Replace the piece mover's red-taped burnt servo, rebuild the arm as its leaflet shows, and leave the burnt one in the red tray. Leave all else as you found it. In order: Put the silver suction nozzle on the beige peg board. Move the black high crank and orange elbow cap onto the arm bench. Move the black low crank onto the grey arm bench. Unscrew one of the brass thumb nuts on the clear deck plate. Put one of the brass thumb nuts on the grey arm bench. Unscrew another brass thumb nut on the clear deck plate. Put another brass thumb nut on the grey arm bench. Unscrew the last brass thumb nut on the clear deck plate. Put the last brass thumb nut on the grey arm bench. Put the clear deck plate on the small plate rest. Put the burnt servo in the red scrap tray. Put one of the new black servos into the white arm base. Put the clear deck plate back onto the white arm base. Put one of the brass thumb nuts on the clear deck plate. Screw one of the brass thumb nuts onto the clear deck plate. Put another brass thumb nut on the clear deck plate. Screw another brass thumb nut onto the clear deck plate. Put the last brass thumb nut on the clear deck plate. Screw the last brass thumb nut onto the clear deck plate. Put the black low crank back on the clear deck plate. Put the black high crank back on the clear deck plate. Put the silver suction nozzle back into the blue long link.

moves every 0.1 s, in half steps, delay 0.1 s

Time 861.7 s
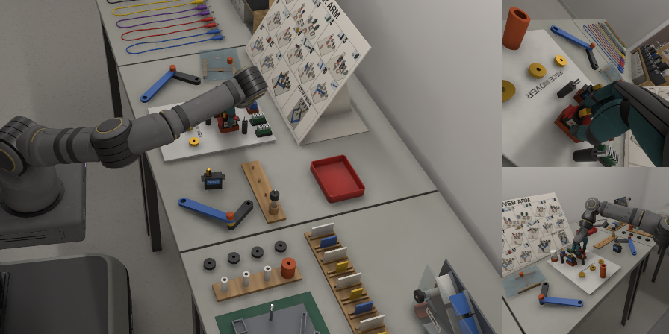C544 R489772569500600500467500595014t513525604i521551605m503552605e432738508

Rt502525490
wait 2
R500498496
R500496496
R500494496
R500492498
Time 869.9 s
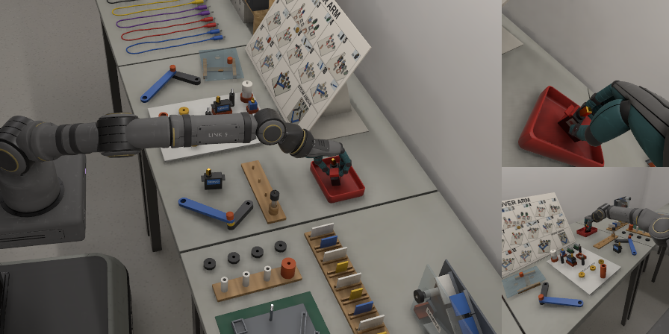C544 R551772527533594501594467503014t514524604i516551606m502550605e434737513

R498512500
R498512500e502510496
R500498500t501525490m500492496e500500500
hold
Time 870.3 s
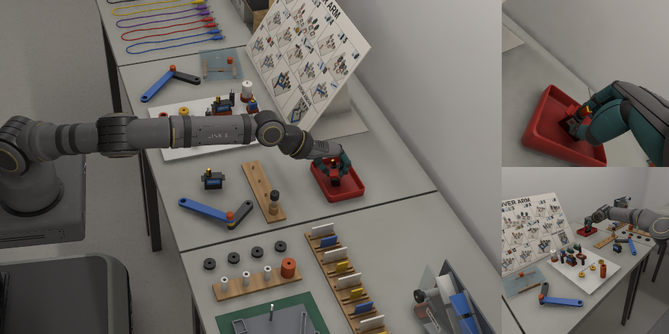C544 R551772527533594501594467503014t514525604i516552606m503551605e433737513

hold
hold
hold
hold
Rt501516495i501487496m501495498
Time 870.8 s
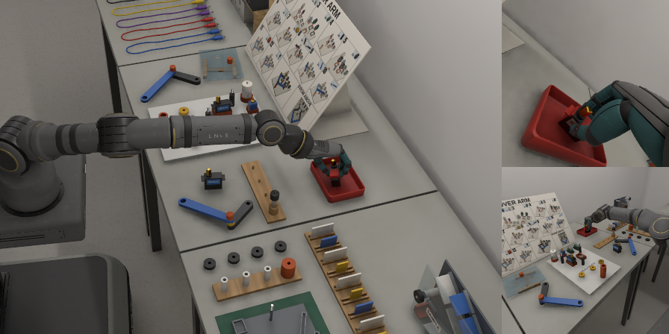C544 R551772527533594501594467503014t513525604i516552606m502551605e434737513

Rt500503500i500498500m500499500
Rt500499500i500501500m500501500
Rt500499500i499502500m500501500
Rt500499499i499502499m500502499
Rt500498499i499502499m500503499
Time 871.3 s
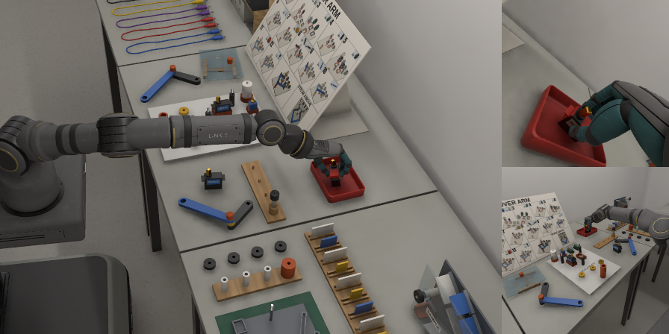C544 R551772527533594501594467503018t513522604i516553606m502552606e434737513

Rt500493500i500508499m500509500
Rt500488500i501513499m500513500
Rt500488501i502513500m501513501
Rt500493501m501509500
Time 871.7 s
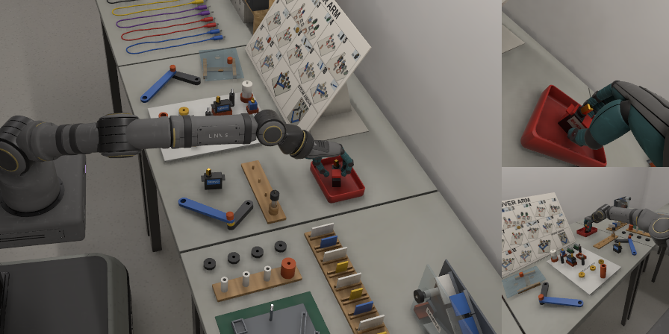C544 R551772527533594501594467503031t513517604i516560605m502560605e434737513

hold
hold
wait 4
R500490500
R500480500
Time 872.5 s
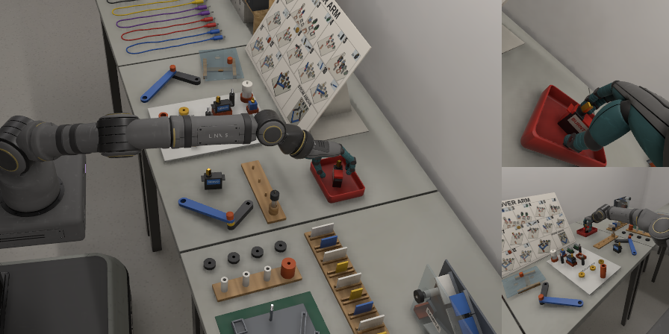C544 R551772527533594501594467503047t513510605i517569605m503569605e434737513

R500470500
R500466500
R498462498500498500500
R494458498500496500500
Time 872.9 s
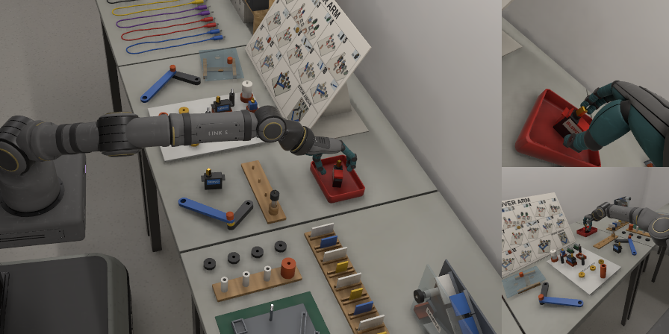C544 R551769527533594501594467503047t513510605i517569605m503569605e434736514

R492456496500494500500
R490458498500494500500
R492468500
hold
